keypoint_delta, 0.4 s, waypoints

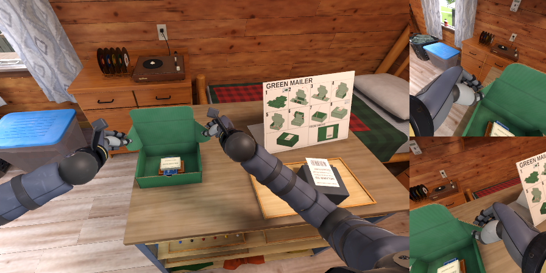R 6 451 466, -63 66 41, 50 -5 86, 11, tips 15 34 124, 21 59 126, 4 60 125, -12 61 121, -28 61 109. L -264 454 425, 46 65 61, 78 4 -63, 5, tips 15 -37 125, 21 -56 126, 4 -59 126, -12 -59 122, -27 -60 110. Base. Head -12 46. Camera 631, 0 72 69, 100 0 0

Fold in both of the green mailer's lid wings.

R494500504505500509494501490t500508500i500497500m500492500r500494500l500492500 L504500507495499504504500497t500495499i500505499m500506500r500510500l500509500 B500500500
